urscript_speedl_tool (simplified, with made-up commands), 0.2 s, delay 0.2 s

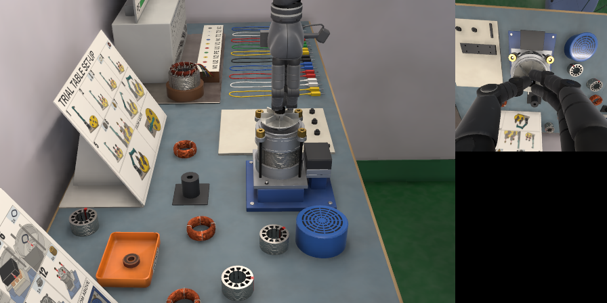R 102 506 1005, 0 100 1, -3 1 -100, 0, tips 0 -12 174, 15 5 175, -15 11 174. Base. Camera 727, -2 53 85, 100 3 0

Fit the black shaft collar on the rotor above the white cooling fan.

speedl(in_tool([-0.006, -0.001, -0.051, 0.01, 0.00, -0.09]), a=5)
rq_move(242)
set_thumb([0.000, -0.094, 0.031])
set_index([0.000, 0.086, 0.024])
set_middle([0.000, 0.073, 0.019])
set_base([0.000, 0.000, 0.00])
